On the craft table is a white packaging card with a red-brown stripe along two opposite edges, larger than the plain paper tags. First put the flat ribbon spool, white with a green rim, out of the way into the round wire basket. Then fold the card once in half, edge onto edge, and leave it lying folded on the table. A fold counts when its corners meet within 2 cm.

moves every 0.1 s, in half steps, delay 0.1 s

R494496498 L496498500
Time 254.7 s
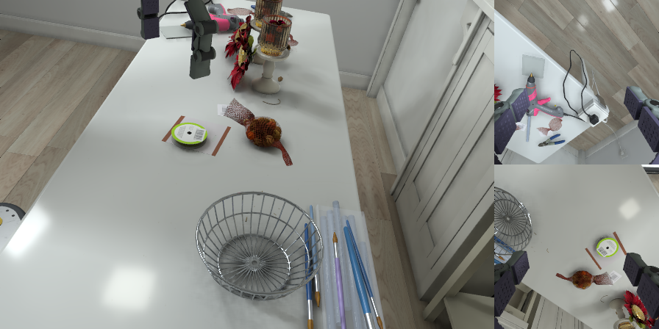C541 R481564372500600500436500577106e433474315 L424549544500600500436500577106e362506492

R496496496
R502500496500504498500
R512504494502510494500
R522514493504516488500
R532522489505524484500
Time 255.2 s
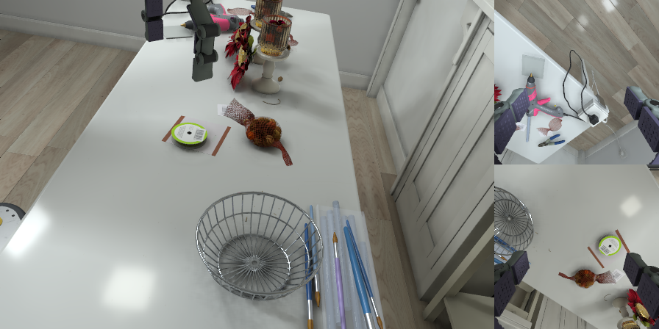C541 R483564372502600501439500579106e432478314 L424549544500600500436500577106e362506492

R538532487505532482500
R544542490507538480500
R542552494507542480500
R538564501507546480500
R530574511507550480500
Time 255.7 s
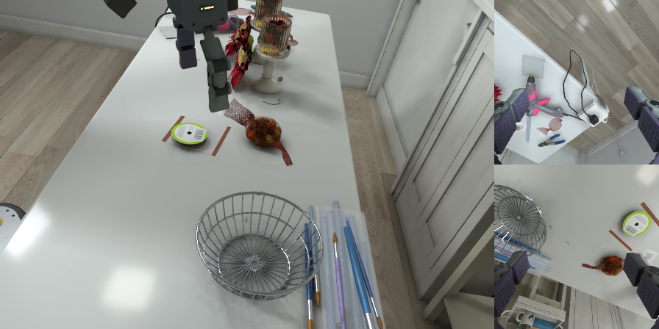C541 R493574370514599503461503592106e426492315 L424548543500600500436500577106e362506492

R521582525507552482500
R509584540505552486500
R496586558504550490500
R483582575502546492500
R473576589502542494500
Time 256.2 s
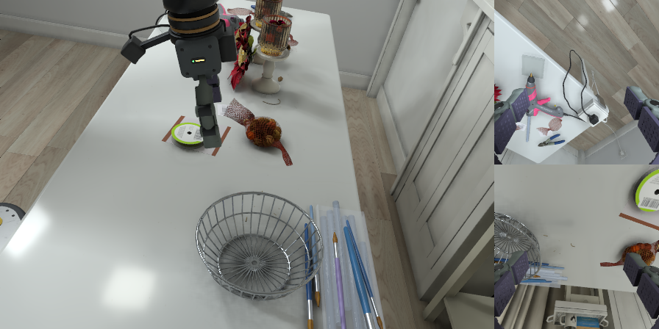C541 R496592377524597499499501600106e417518330 L424549544500600500436500577106e362506492

R464564599502536496500
R460552603500530496500
R460538601500524498500
R465528591500518498500
R469518575500514500500
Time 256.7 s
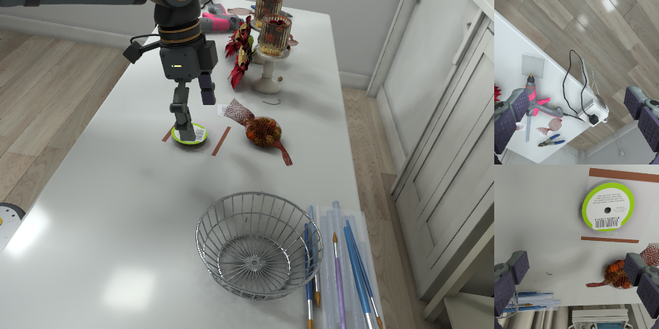C541 R489605398525597494523500597106e409533354 L424549544500600500436500577106e362506492

R476510555
R485504535500506500500
R491500516
hold
hold
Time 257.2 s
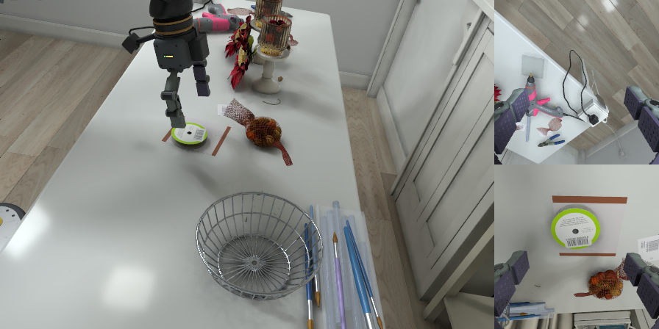C541 R486607407524597492528501596106e406536366 L424549544500600500436500577106e362506492

hold
hold
hold
R496496498
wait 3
R496514498500500500486
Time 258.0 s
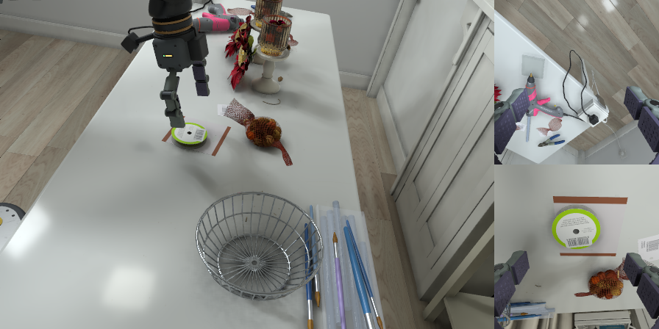C541 R486607407524597492528500596106e406536365 L424549544500600500436500577106e362506492

R496530498500500500483
R496544498
R498544500
R498538498
R496528500
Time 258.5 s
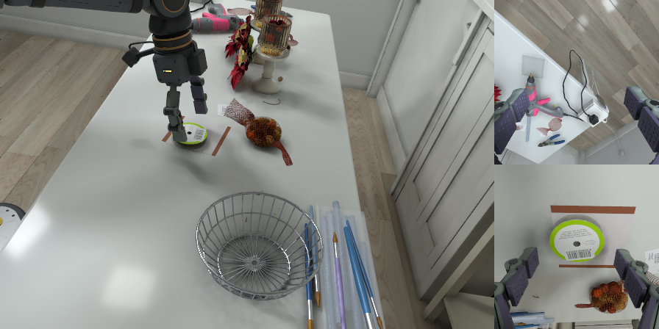C541 R485615407524597492528501596089e407536367 L424549544500600500436500577106e362506492

R496516500
hold
hold
R498498500502500498473
hold
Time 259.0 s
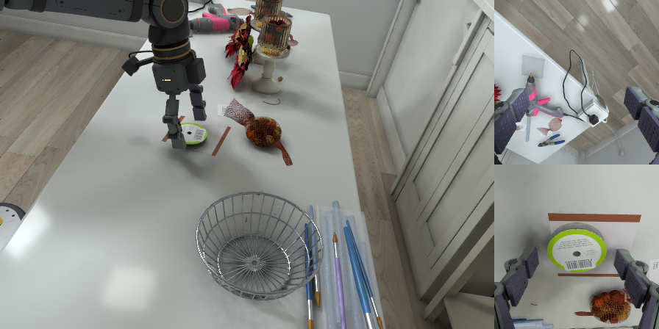C541 R485618407524597492528501596089e407536369 L424549544500600500436500577106e362506492

hold
hold
R498496498
hold
hold
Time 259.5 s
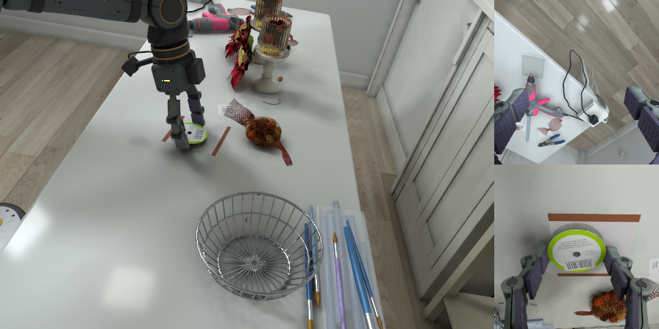C541 R485618407525597493528500596066e407536368 L424549544500600500436500577106e362506492

R498492500500500500494
R498488500
R498488500
hold
hold
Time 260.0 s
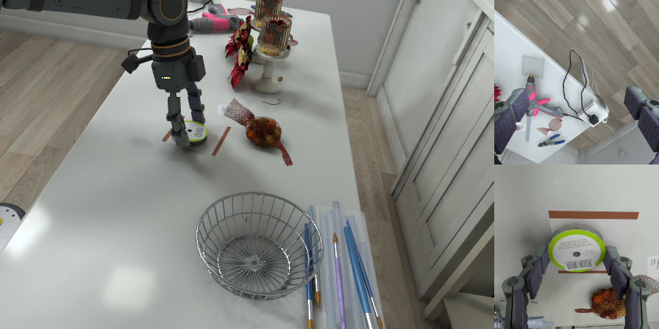C541 R485616407525597493528500596065e406536368 L424549544500600500436500577106e362506492

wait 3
R502470494
R507444484500498500500
R515420461498498498500
R526414435498496498500
R537422411498496496500
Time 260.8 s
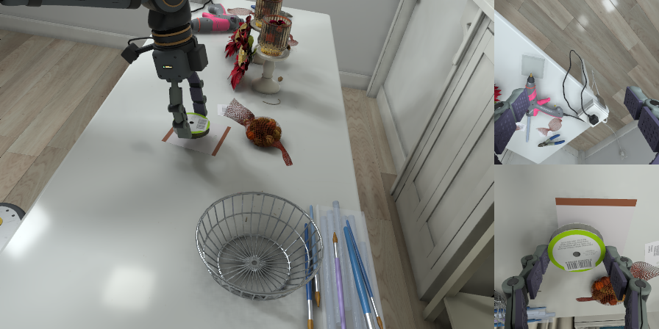C541 R486609405525596493528500596065e406536363 L424549544500600500436500577106e362506492

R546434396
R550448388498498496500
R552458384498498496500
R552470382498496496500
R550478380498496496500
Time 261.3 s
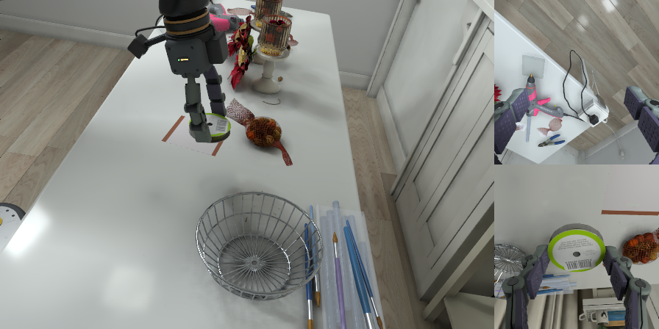C541 R496596383528596493526500597065e413527342 L424549544500600500436500577106e362506492

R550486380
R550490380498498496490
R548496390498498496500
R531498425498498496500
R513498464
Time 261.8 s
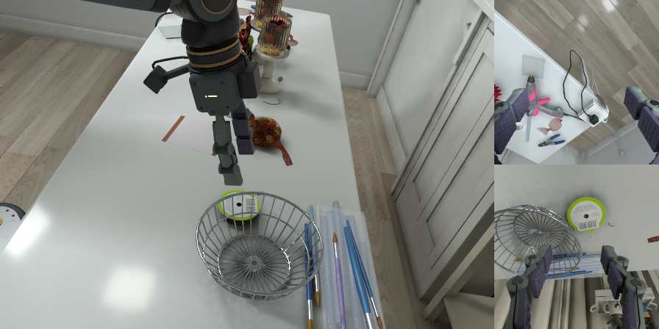C541 R508593357530595493523500597059e420514327 L424549543500600500436500577106e362506492

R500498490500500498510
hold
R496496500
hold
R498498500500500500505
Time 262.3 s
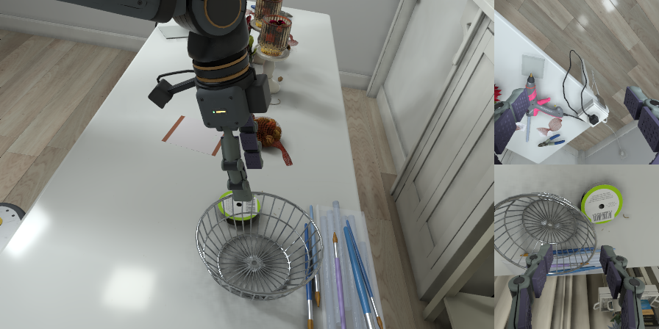C541 R510593353531595493523500597062e421512326 L424549544500600500436500577106e362506492

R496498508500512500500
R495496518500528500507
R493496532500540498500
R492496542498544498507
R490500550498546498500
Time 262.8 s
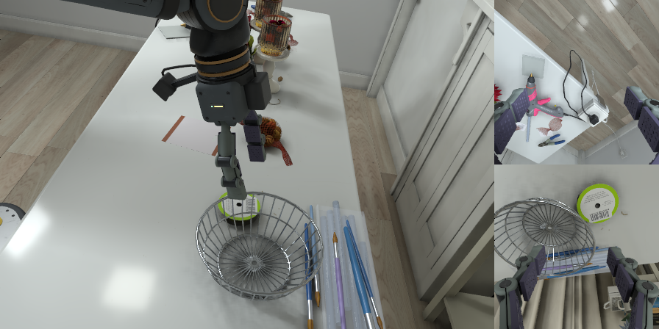C541 R509593355530595489535500594074e421515329 L424548543500600500436500577106e362506492

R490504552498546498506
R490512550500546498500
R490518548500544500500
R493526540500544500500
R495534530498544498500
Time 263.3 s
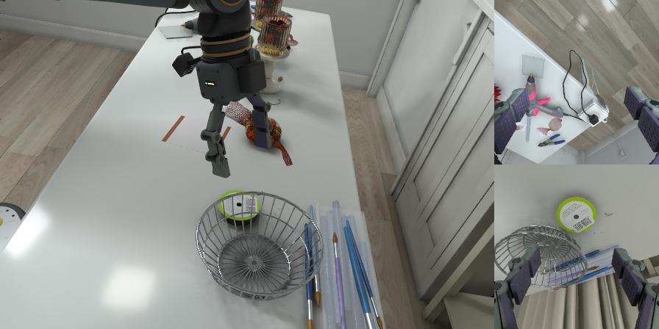C541 R508596366525594479565500576084e422523343 L424549544500600500436500577106e362506492

R495538516498544498500
R496536504498542498500
R496532496500532498500
R498526492
R498516494
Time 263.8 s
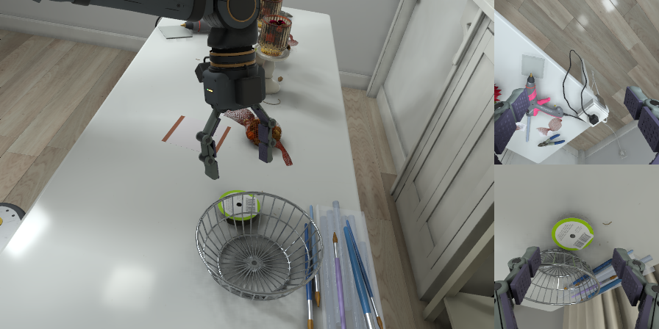C541 R508604369518594471586500552084e425525357 L424549544500600500436500577106e362506492

R496506496
hold
R496498500
hold
R498498500
R500510492
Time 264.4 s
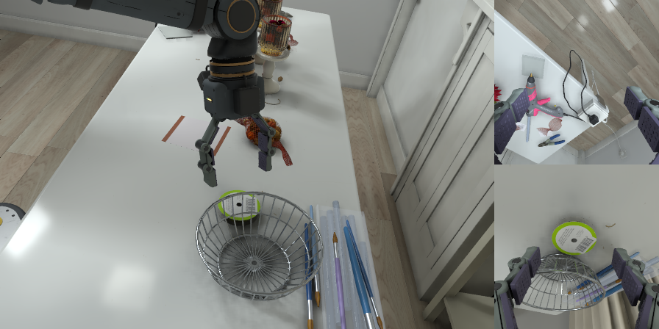C541 R508606368517594471587499550084e425525358 L424549544500600500436500577106e362506492

R503524484
R505538478
R507544478
R505542480
R505534486
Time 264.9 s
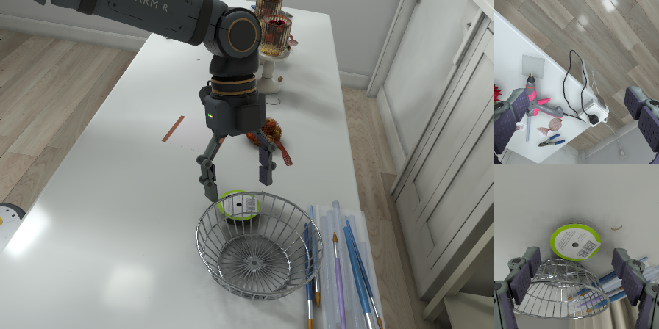C541 R509613365517594471587500550084e428524361 L424549544500600500436500577106e362506492

R500520492
hold
hold
R496496498500500500476
hold
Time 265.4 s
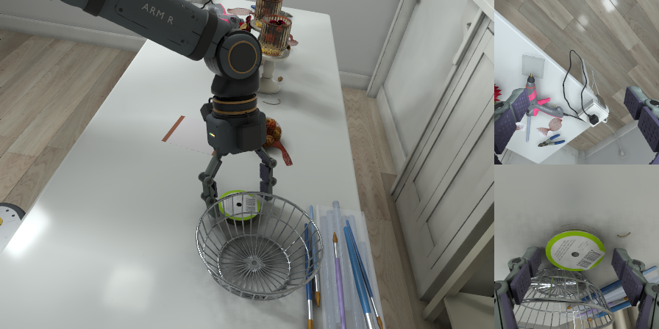C541 R510618363517594471587500550084e432521366 L424549544500600500436500577106e362506492

hold
hold
hold
hold
R496496500
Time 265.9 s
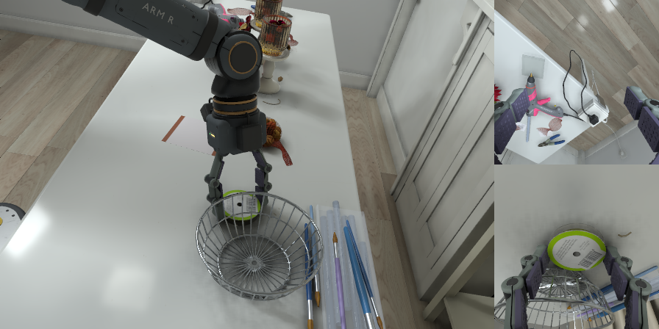C541 R510618363517594471587500550065e432521366 L424549544500600500436500577106e362506492

R496492504500500500493
R494488508500500500504
R494488510
hold
hold
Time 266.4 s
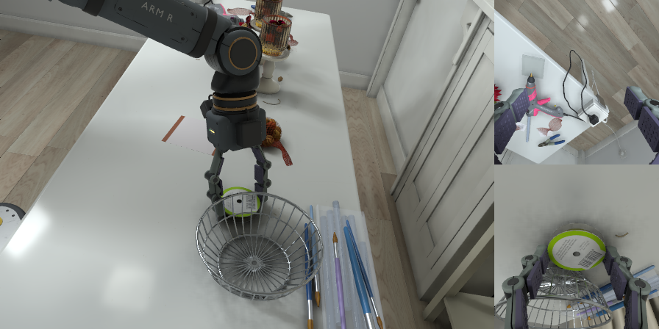C541 R510617364517594471587500550065e431522365 L424549544500600500436500577106e362506492

hold
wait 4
R494494500
hold
R494494500
hold
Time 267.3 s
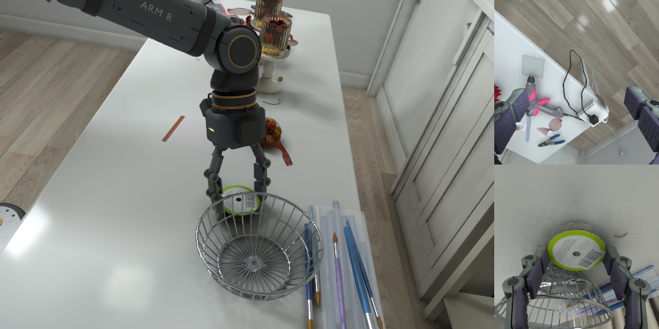C541 R509616365517594471587500550065e430522365 L424549544500600500436500577106e362506492

hold
hold
R491484520
R487466538
R484442547498494500500
R487422540498486500500
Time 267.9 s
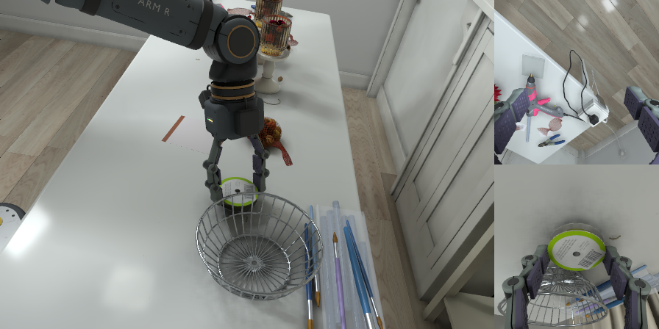C541 R508613368517594471587500550065e428524364 L424549544500600500436500577106e362506492

R491410514500476500500
R501410482500470500500
R510424448500466500500
R517442425500466502500
R521464409500464502500
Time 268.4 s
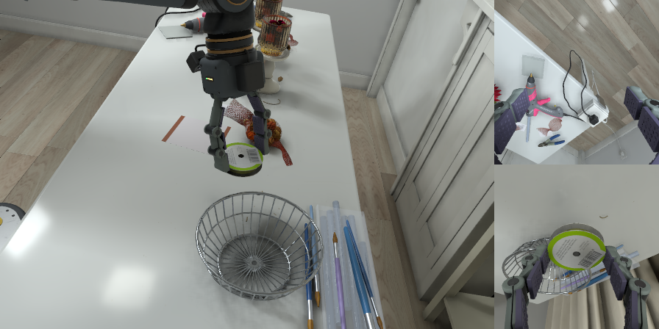C541 R508596367523594474575499566065e423525350 L424549544500600500436500577106e362506492

R524482403500464500500
R524498403500464500500
R521506407500466500500
R519512419500466500500
R515514432500468498500
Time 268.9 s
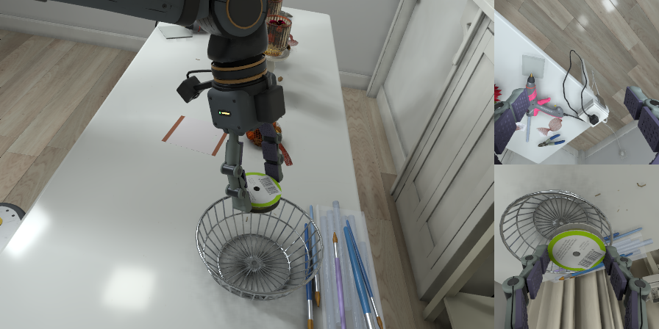C541 R514595347528594481555500583065e424516334 L424549544500600500436500577106e362506492

R508508456500476498500
hold
hold
hold
hold
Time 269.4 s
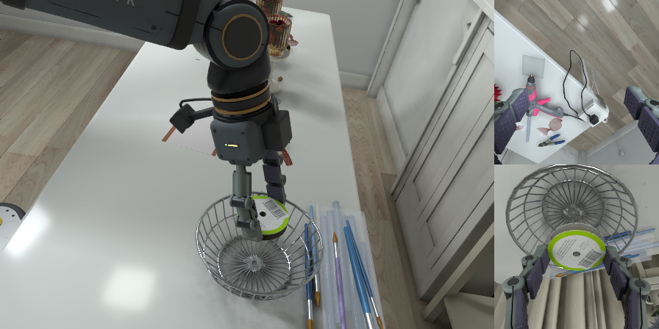C541 R515597340531594485544500590065e424513329 L424549543500600500436500577106e362506492

R500518494
R500540488
R500562488
R498570492
R496570498
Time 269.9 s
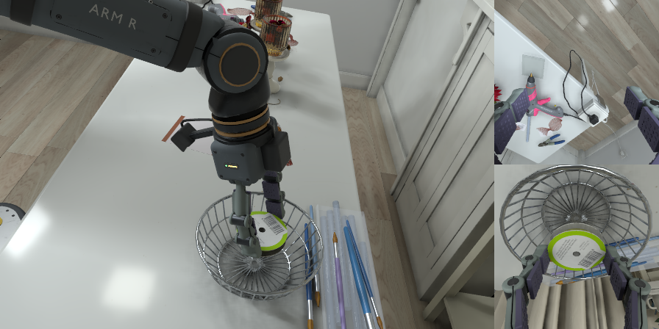C541 R516604338530594486544500590065e425516334 L424548543500600500436500577106e362506492

R496562502
R496548502498500498500
R496532502498500498511
R496516502
R494506502
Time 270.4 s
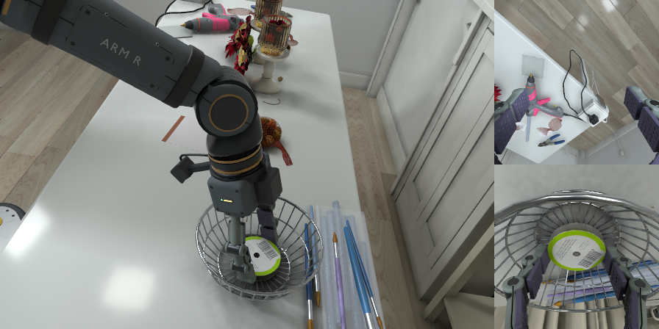C541 R516616338531594485544500590065e429519346 L424549544500600500436500577106e362506492

hold
hold
hold
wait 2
R494470504
R488440510
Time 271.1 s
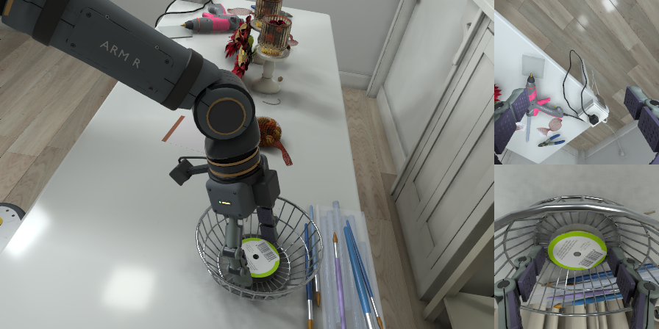C541 R516617338531594485544500590076e429519347 L424549544500600500436500577106e362506492

R481410513
R475398523
R468408553504498506500
R461432587506494512500
R454458612505492516500
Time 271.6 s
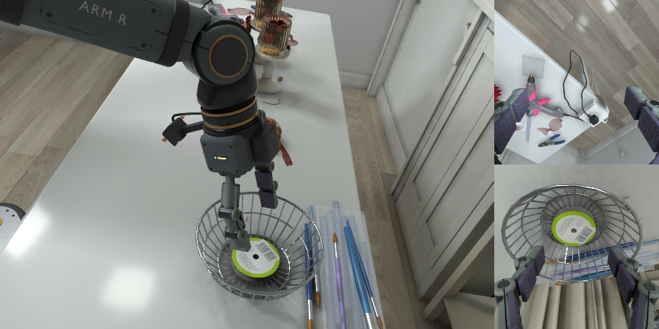C541 R513601342531594485544500590076e422516331 L423548543500600500436500577106e362506492

R453478622505492516507
R451492626507492516500
R451500626507492516514
R451508624507492516500
R453516624507492516512
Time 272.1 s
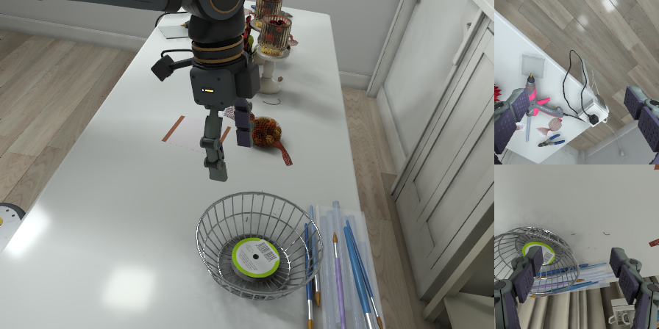C541 R503596367521597490538501592085e420521337 L424549544500600500436500577106e362506492

R453526622505492516500
R454534620505490514509
R454544616505490514500
R456552610507492514505
R462560597507492514500
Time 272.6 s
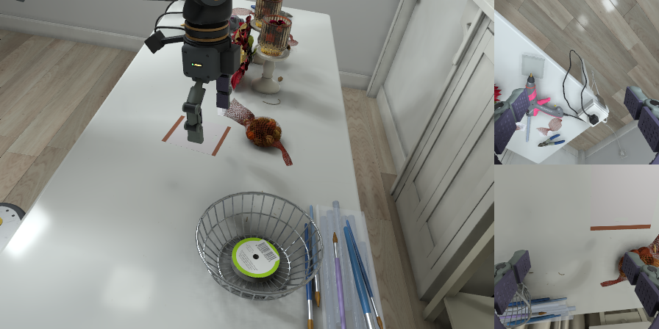C541 R494603394510599496532501595103e418529357 L424549544500600500436500577106e362506492

R467564581505492514500
R474562561504494510500
R480554543504496506500
R489534522
R494516508
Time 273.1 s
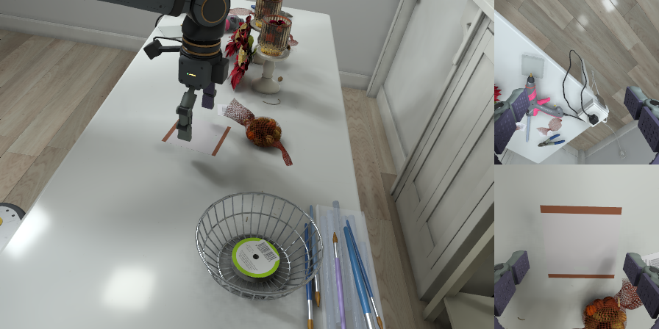C541 R488616411500600499527501596106e420529375 L424549544500600500436500577106e362506492

hold
hold
hold
R498496500
hold
hold
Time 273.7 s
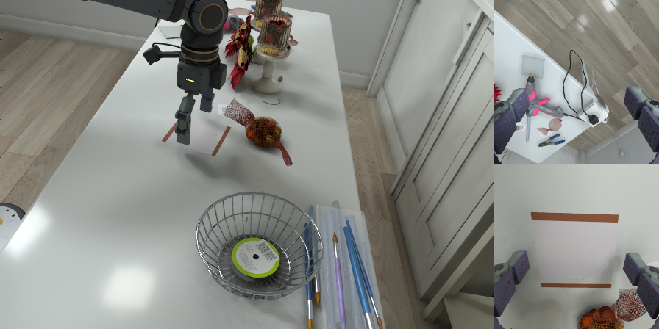C541 R487619412500600500527500596106e421529376 L424549544500600500436500577106e362506492

hold
R498498498
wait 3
R500498500
R502502498
R504506496
R506508496
R506508496
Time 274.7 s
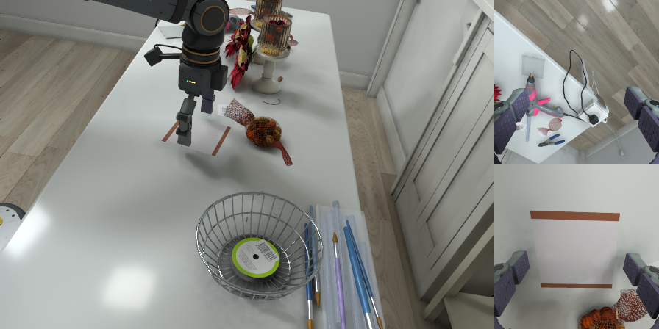C541 R488620412500600500527500596106e422528377 L424549544500600500436500577106e362506492

R502508498
R500508500
R498508500
R496508500
R498508500
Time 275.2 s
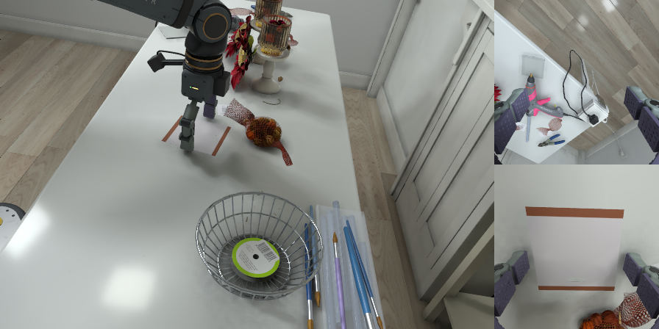C541 R489622411500600500527500596106e424526379 L424549544500600500436500577106e362506492

R496508500
R498508500
R496496498
hold
hold
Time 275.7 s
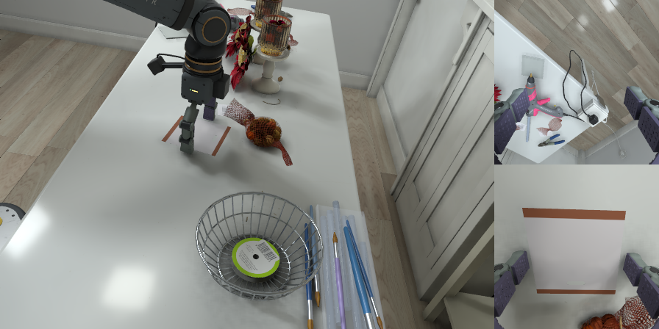C541 R489623411500600500527500596106e426525381 L423548544500600500436500577106e362506492

hold
hold
hold
R498496500500500500495
R498496500
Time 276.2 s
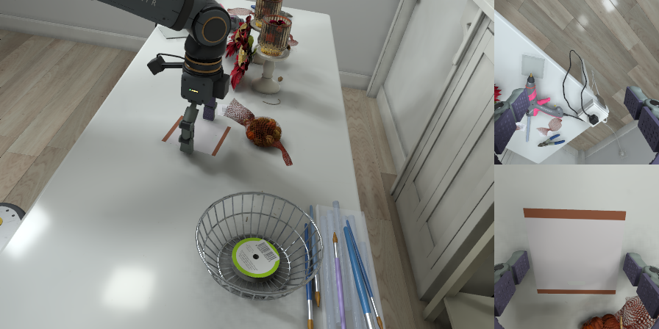C541 R489623411500600500527500596106e425526380 L423549544500600500436500577106e362506492

hold
hold
R496500498500500500492
R496498498
R496498498500500500490
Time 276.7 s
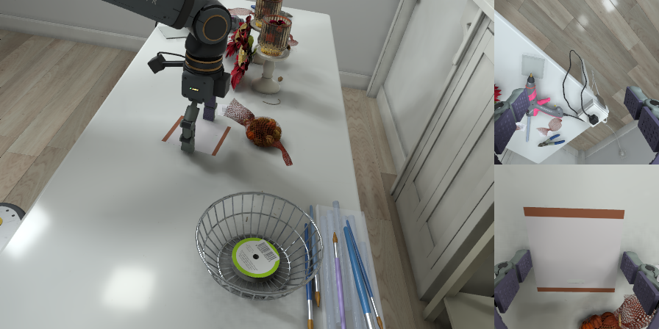C541 R489623412500600500527500596100e425526380 L423549544500600500436500577106e362506492

R496498498
R496498498500500500490
R496494498500500500490
R494492496500500500490
R494490496500500500490
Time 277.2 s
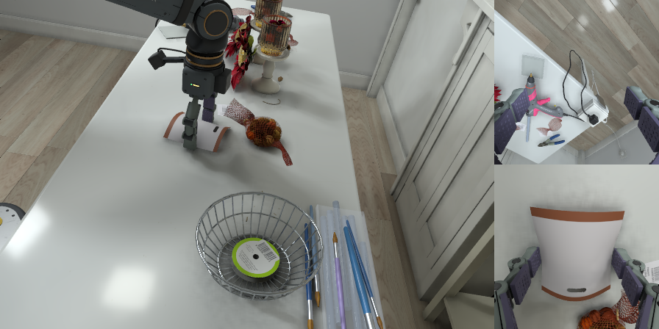C541 R489621412500600500527500596083e424526379 L423549544500600500436500577106e362506492

R494486498500500500490
R496484498500500500490
R498484498500500500490
R498490498500500500490
R496494498500500500490
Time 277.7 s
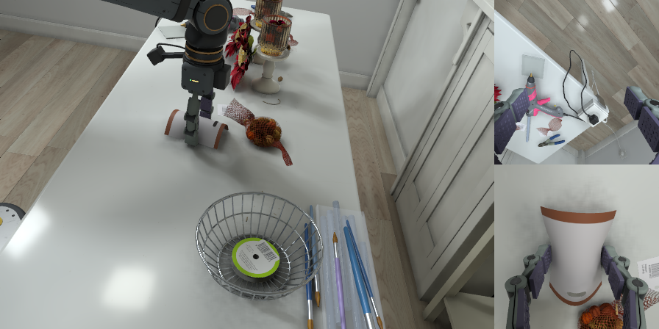C541 R489618411500600500527500596059e422528377 L424549544500600500436500577106e362506492

R496496500500500500490
R498496500500500500490
R498498500500500500490
R498498500500500500490
hold
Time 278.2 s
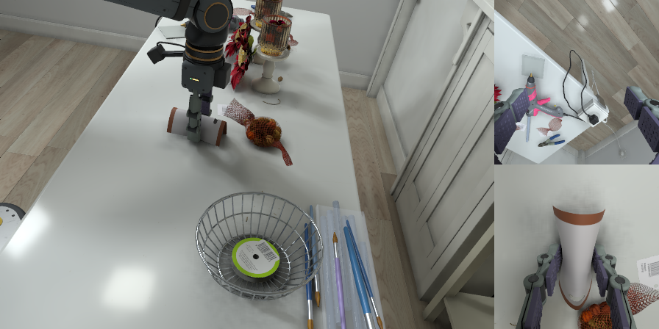C541 R489618411500600500527500596036e422528377 L424549544500600500436500577106e362506492

R498496498500500498490
R498496498500500498490
R496498498500500500490
R498496500500500500490
R498496500500500500492
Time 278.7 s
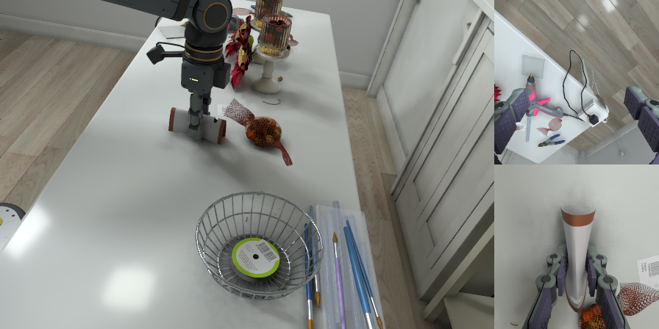C541 R489618411500600500527500596016e422528377 L424549544500600500436500577106e362506492

R498496500500500500494
hold
hold
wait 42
R496498500500500500540
R496498500500500500540
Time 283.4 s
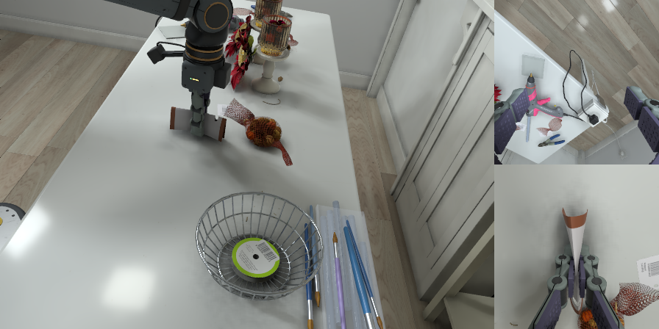C541 R489618411500600500527500596002e422528377 L424549544500600500436500577106e362506492

R498498500500500500540
R498496498500500500538
hold
hold
hold
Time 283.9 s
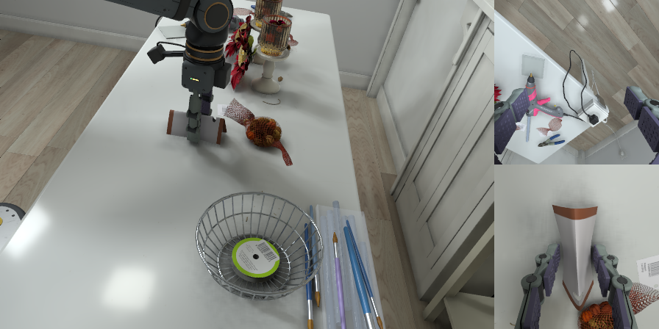C541 R489618411500600500527500596044e422528377 L424549544500600500436500577106e362506492

R500488498
R506472498500500498496
R518462495
R532464489500500500488
R540474487
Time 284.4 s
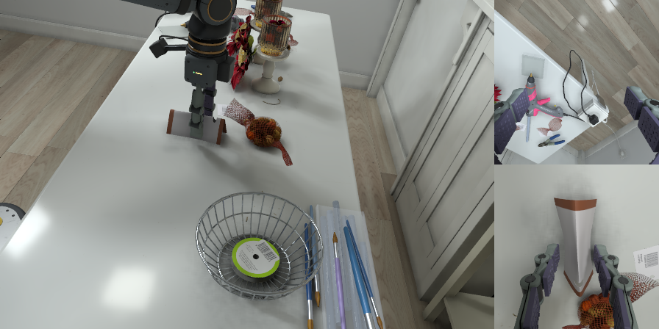C541 R491614411501600500527500596038e422528375 L424549544500600500436500577106e362506492

R540484487
R528490491
hold
hold
R496496500500500498468
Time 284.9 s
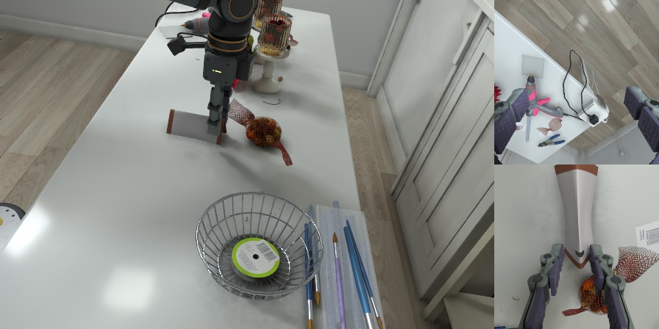C541 R498612409500600500527500596032e429523378 L424549544500600500436500577106e362506492

hold
hold
hold
hold
hold
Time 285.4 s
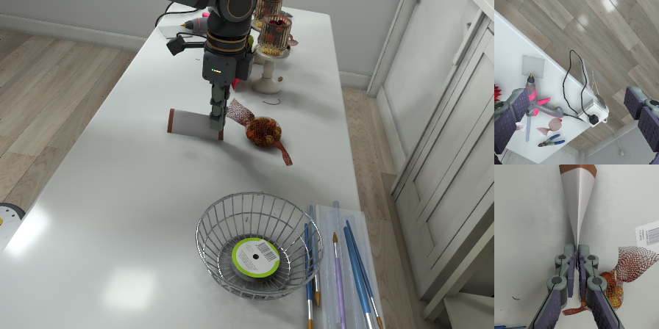C541 R498612409500600500527500596002e428523377 L424549544500600500436500577106e362506492

R498496498500500500530
hold
hold
hold
hold
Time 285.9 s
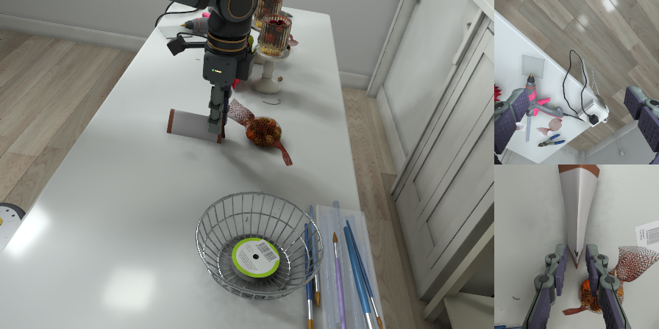C541 R498612409500600500527500596029e429523377 L424549544500600500436500577106e362506492

hold
hold
R480498503
R456498510
R431498517
R419496521
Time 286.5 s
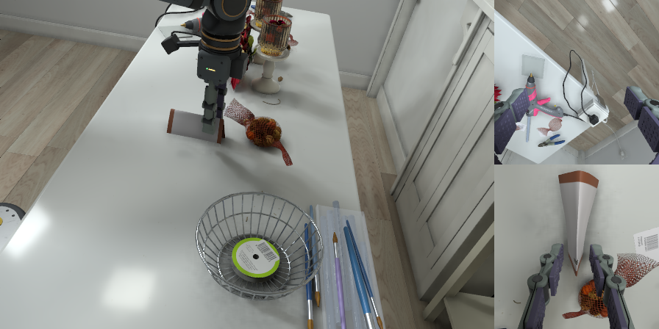C541 R494612410500600500527500596032e426525376 L424549544500600500436500577106e362506492

R423496519
R435498516
R456500510
hold
hold
